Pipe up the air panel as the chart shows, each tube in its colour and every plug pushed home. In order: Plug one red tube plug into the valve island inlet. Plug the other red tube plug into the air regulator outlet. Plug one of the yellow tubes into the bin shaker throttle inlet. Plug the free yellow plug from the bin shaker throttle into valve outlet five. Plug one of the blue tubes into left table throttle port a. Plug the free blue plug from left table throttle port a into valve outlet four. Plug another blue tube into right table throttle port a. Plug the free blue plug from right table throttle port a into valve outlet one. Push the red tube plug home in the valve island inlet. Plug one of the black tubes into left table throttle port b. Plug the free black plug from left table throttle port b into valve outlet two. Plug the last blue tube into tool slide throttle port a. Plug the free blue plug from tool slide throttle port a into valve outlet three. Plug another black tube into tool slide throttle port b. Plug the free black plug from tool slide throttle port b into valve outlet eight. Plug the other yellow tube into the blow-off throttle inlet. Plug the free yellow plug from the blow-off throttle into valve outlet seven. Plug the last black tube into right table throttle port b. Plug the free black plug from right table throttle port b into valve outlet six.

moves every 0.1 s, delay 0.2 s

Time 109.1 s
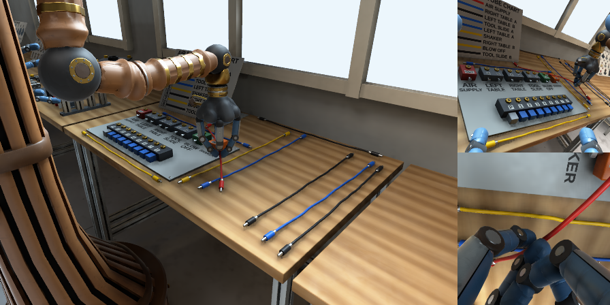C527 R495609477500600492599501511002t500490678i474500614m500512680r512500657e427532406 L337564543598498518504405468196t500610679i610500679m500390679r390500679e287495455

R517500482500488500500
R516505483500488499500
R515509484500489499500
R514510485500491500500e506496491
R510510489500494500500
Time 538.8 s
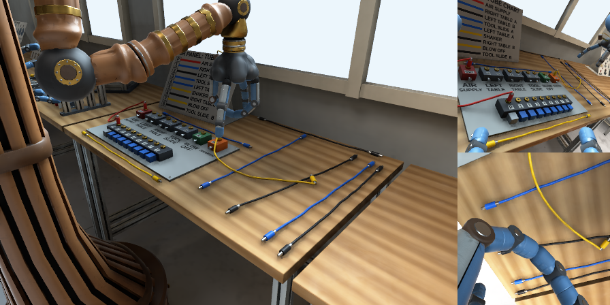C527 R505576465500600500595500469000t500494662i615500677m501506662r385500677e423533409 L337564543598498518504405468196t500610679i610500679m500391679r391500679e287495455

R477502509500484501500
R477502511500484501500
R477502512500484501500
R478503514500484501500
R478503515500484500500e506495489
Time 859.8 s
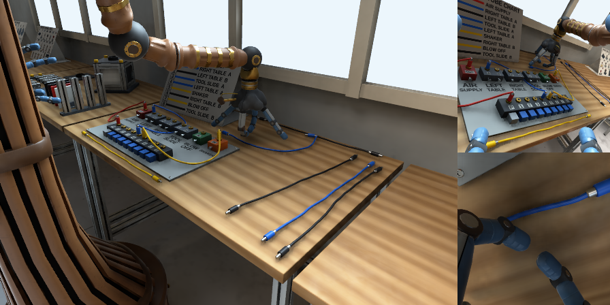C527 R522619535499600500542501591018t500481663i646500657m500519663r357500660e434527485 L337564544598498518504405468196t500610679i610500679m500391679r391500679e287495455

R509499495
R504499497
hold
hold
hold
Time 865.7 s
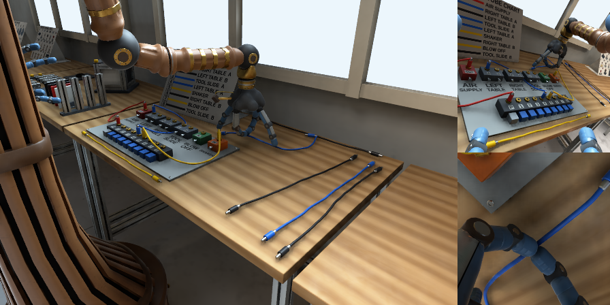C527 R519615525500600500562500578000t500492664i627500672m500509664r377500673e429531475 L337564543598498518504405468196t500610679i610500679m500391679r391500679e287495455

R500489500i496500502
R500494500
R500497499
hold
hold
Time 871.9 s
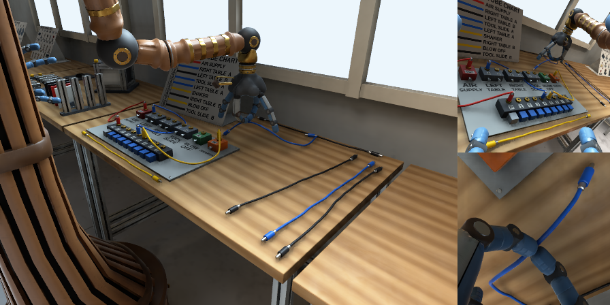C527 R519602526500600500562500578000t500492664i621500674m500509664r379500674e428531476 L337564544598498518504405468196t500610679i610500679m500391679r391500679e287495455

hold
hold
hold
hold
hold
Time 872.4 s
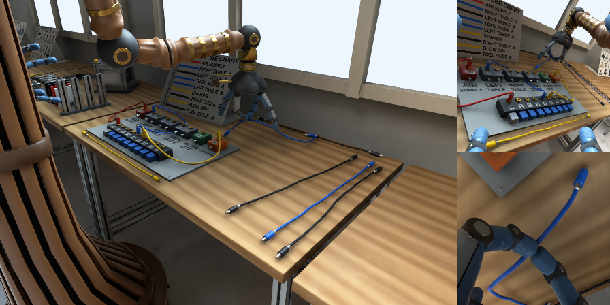C527 R519601526500600499562501578000t500492664i621500674m500509664r379500674e428531476 L337564544598498518504405468196t500610679i610500679m500391679r391500679e287495455

R500497500
R500494499
R500492499
R499490499e498498504
R499489499
R500490499
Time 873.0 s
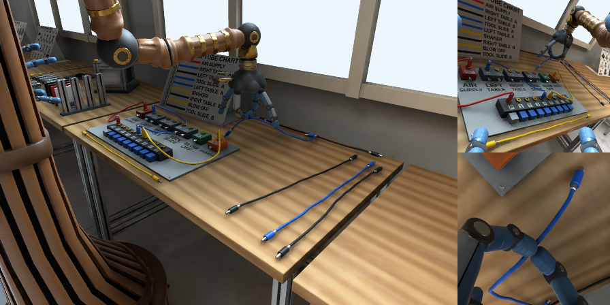C527 R519599526500600499562501578000t500492664i621500674m500509664r379500674e428531476 L337564544598498518504405468196t500610679i610500679m500391679r391500679e287495455

R501493498
R501495499
hold
R500499499
hold
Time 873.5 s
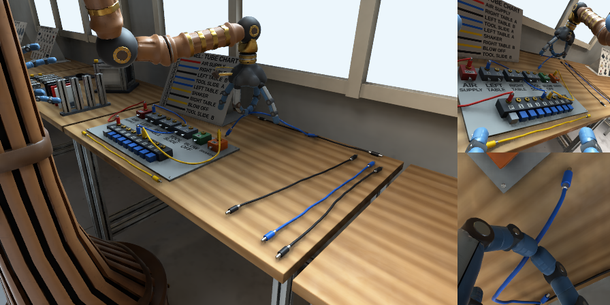C527 R519594526500600500562501578000t500492664i621500674m500509664r379500674e427530478 L337564544598498518504405468196t500610679i610500679m500391679r391500679e287495455

hold
hold
hold
hold
hold
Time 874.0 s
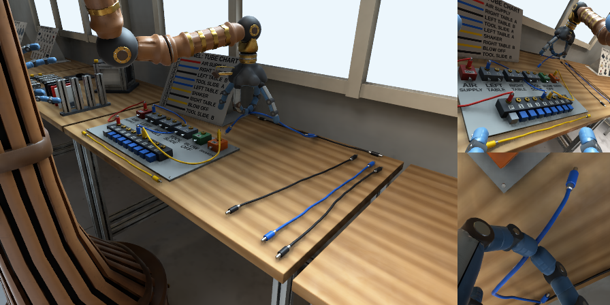C527 R519594526500600499562501578000t500492664i621500674m500509664r379500674e427530478 L337564544598498518504405468196t500610679i610500679m500391679r391500679e287495455

hold
hold
hold
hold
hold
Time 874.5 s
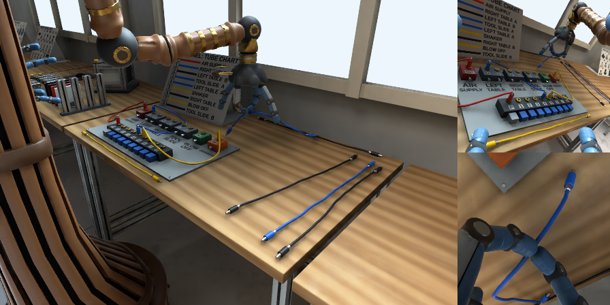C527 R519594526500600499562501578000t500492664i621500674m500509664r379500674e427530478 L337564544598498518504405468196t500610679i610500679m500391679r391500679e287495455

hold
hold
hold
hold
hold
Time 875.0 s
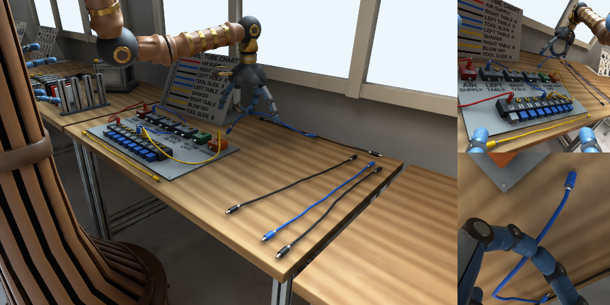C527 R519594526500600499562501578000t500492664i621500674m500509664r379500674e427530478 L337564544598498518504405468196t500610679i610500679m500391679r391500679e287495455

hold
hold
hold
hold
R499501499
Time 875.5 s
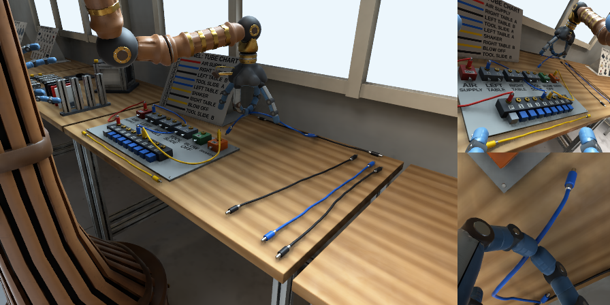C527 R519594526500600499562501578000t500492664i621500674m500509664r379500674e427530478 L337564544598498518504405468196t500610679i610500679m500391679r391500679e287495455

R499504499
R500506499
R500507499
R500507500
R500506500
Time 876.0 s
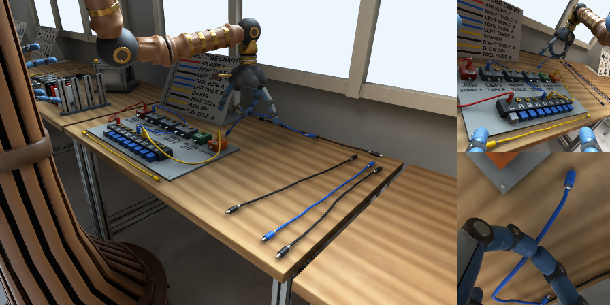C527 R519596525500600499562501578000t500492664i621500674m500509664r379500674e427531477 L337564544598498518504405468196t500610679i610500679m500391679r391500679e287495455

R499505500
R498505500
R497504501
R496503503
R495503504
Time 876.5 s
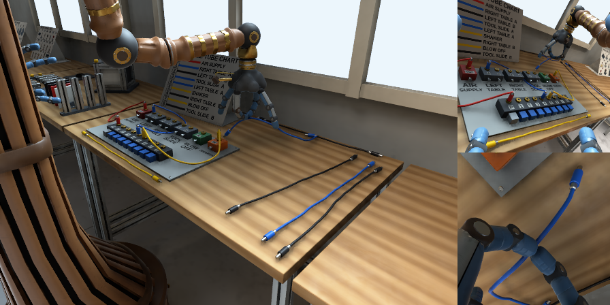C527 R519600526500600499562501578000t500492664i621500674m500509664r379500674e428531477 L337564544598498518504405468196t500610679i610500679m500391679r391500679e287495455

R494502505
R494502506
R494502506
R494502506
R494502505
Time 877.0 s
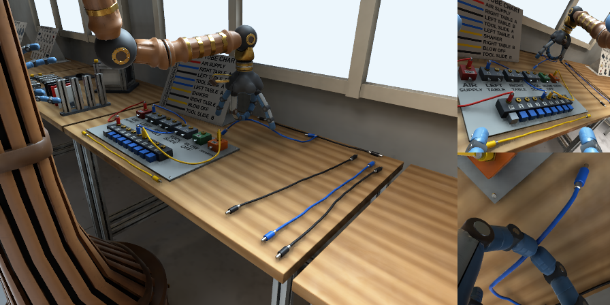C527 R516601528500600499562501578000t500492664i621500674m500509664r379500674e427531476 L337564544598498518504405468196t500610679i610500679m500391679r391500679e287495455

R494502505
R495502504
R495502504
R495503504
R495503504
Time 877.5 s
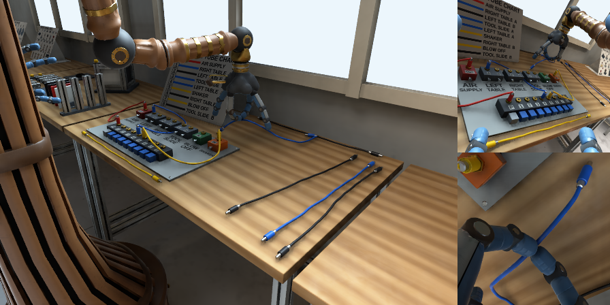C527 R513603532500600499562501578000t500492664i621500674m500509664r379500674e426531476 L337564544598498518504405468196t500610679i610500679m500391679r391500679e287495455

R495502504e496499503
R495502504
R495502504
R496502502
R497501501
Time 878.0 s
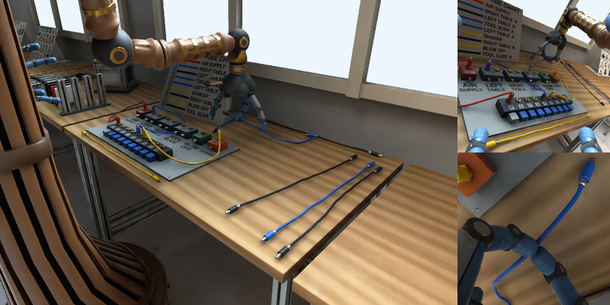C527 R510604534500600499562501578000t500492664i621500674m500509664r379500674e424531477 L337564544598498518504405468196t500610679i610500679m500391679r391500679e287495455

hold
R500500499
hold
hold
hold
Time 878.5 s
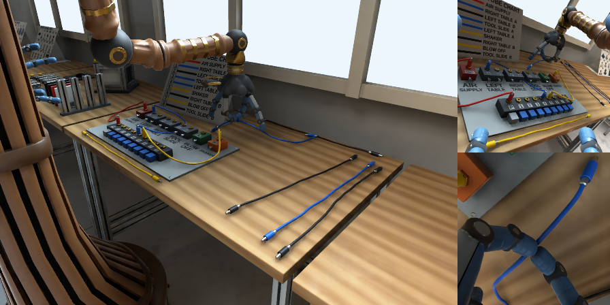C527 R509605535500600499562501578000t500492664i621500674m500509664r379500674e424531477 L337564544598498518504405468196t500610679i610500679m500391679r391500679e287495455

hold
hold
hold
hold
hold
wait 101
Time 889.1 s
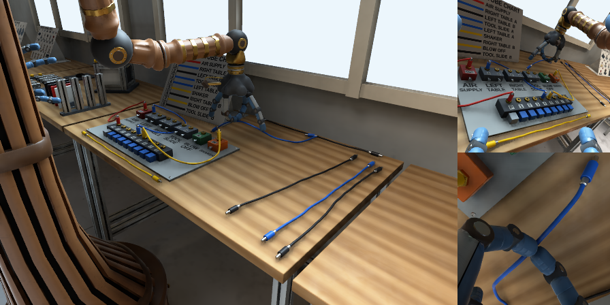C527 R509605535500600499562501578000t500492664i621500674m500509664r379500674e424531477 L337564544598498518504405468196t500610679i610500679m500391679r391500679e287495455

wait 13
R500495499
R499491499499500499500
R498486500498499497500
R497483500498499497500
R495482500498499497500
R495482500498498497500
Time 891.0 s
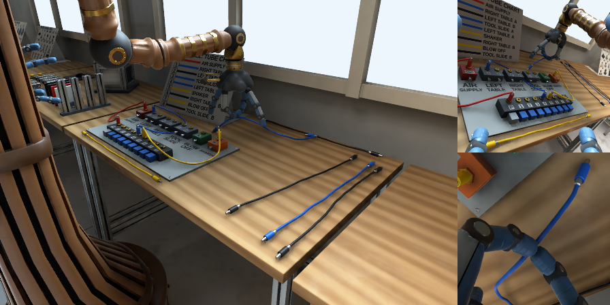C527 R509601535502600498562500579000t500492664i621500674m500509664r379500674e423531476 L337564544598498518504405468196t500610679i610500679m500391679r391500679e287495455

R494482500497498497500
R494482500497499497500
R492482502497499496500
R489482503496498494500
R485482504495497493500e492501496
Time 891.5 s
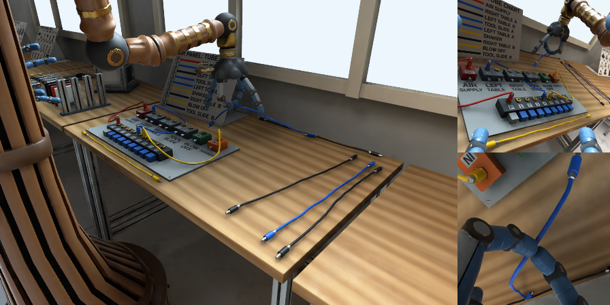C527 R506591536509599493560500580000t500492664i621500674m500509664r379500674e422532473 L337564544598498518504405468196t500610679i610500679m500391679r391500679e287495455

R483481506495497493500
R480481508495498493500
R478483508494498493500
R478486509495498494500
R478489509495498494500
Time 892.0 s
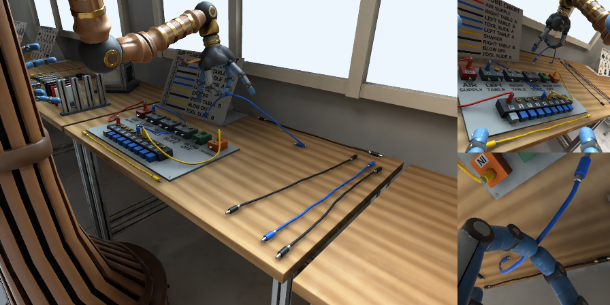C527 R497581539522596485556500583000t500492664i621500674m500509664r379500674e418533470 L337564544598498518504405468196t500610679i610500679m500391679r391500679e287495455

R477492509495498494500
R476492510496498494500
R475492512496498494500
R475493512496498494500
R474494512496498494500
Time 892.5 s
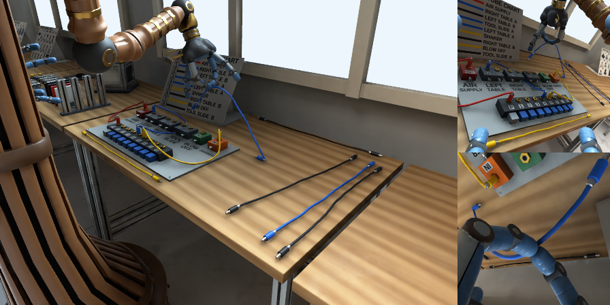C527 R485575545535591479552500585000t500492664i621500674m500509664r379500674e415533469 L337564544598498518504405468196t500610679i610500679m500391679r391500679e287495455

R474495511497498495500
R475496510497498495500e487497506
R478497509496498494500
R479498509497498495500
R481499508498499496500
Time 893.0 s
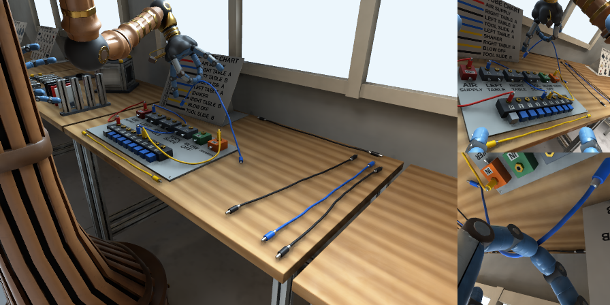C527 R471572551545585474549501587000t500492664i621500674m500509664r379500674e409532472 L337564544598498518504405468196t500610679i610500679m500391679r391500679e287495455

R483500506498499497500
R484501506498499497500
R484500506498499497500
R484500505498499497500
R485500505499499497500
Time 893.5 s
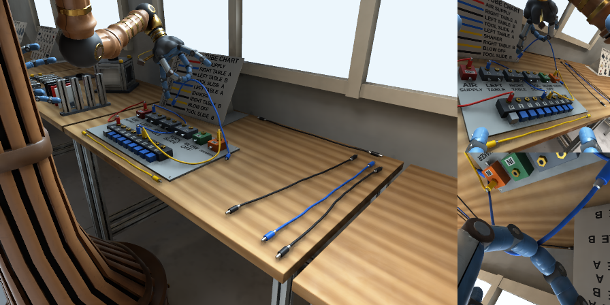C527 R462572556552580471547501588000t500492664i621500674m500509664r379500674e405530475 L337564544598498518504405468196t500610679i610500679m500391679r391500679e287495455

R487500504499499497500
R488500503499499497500
R488500503499499497500
R491499502499499498500
R494500501499500499500
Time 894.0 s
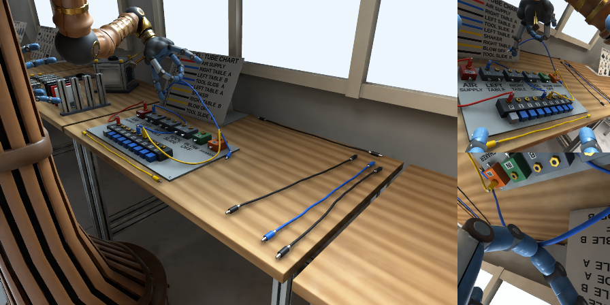C527 R454572558558576470546500589000t500492664i621500674m499509664r379500674e402529477 L337564544598498518504405468196t500610679i610500679m500391679r391500679e287495455

hold
R500500499
hold
hold
hold
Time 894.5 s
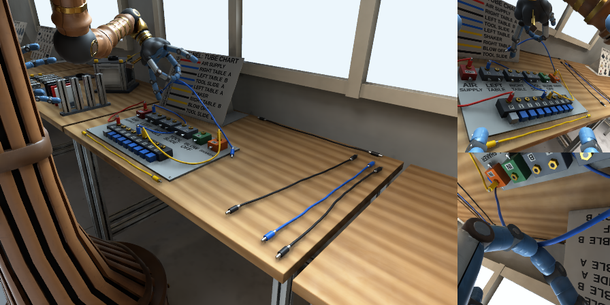C527 R452572559559575469545501589000t500492664i621500674m499509664r379500674e400528478 L337564544598498518504405468196t500610679i610500679m500391679r391500679e287495455

hold
R501499499
hold
hold
hold
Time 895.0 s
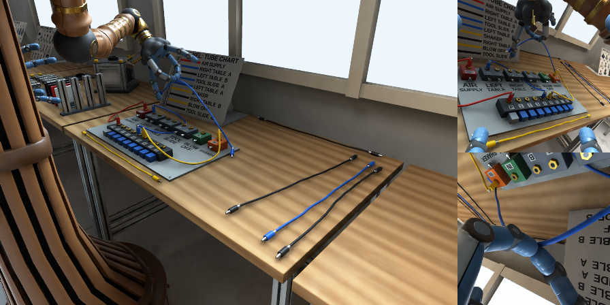C527 R452572559559575469545501589000t500492664i621500674m499509664r379500674e400528478 L337564544598498518504405468196t500610679i610500679m500391679r391500679e287495455

hold
hold
hold
hold
hold
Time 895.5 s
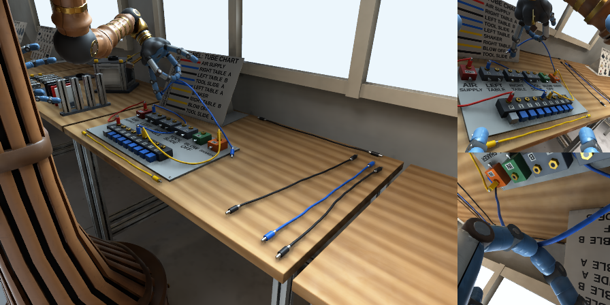C527 R452572559559575469545501589000t500492664i621500674m499509664r379500674e400528478 L337564544598498518504405468196t500610679i610500679m500391679r391500679e287495455

hold
hold
hold
hold
hold
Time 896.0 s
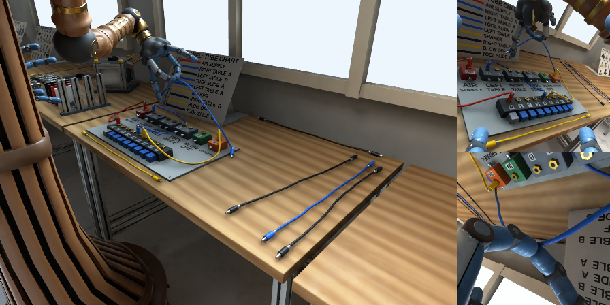C527 R452572559559575469545501589000t500492664i621500674m499509664r379500674e400528478 L337564544598498518504405468196t500610679i610500679m500391679r391500679e287495455

hold
hold
hold
R503501497501499503500
R506502495503499506500
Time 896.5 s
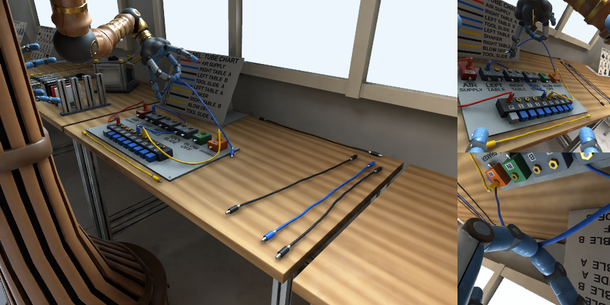C527 R452572559559575469545501589000t500492664i621500674m499509664r379500674e400528478 L337564544598498518504405468196t500610679i610500679m500391679r391500679e287495455

R509503493504499509500
R511503492505499512500e507505489
R512504492506499513500
R511504493507499513500
R511504493506499513500
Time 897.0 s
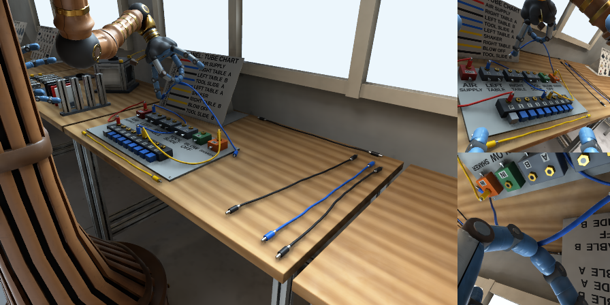C527 R455574556547585476544501590000t500492664i621500674m500509664r379500674e403530473 L337564543598498518504405468196t500610679i610500679m500391679r391500679e287495455

R511505493506499513500
R511506493506499513500
R510506493506499512500
R510506493505498512500
R510507494505498513500
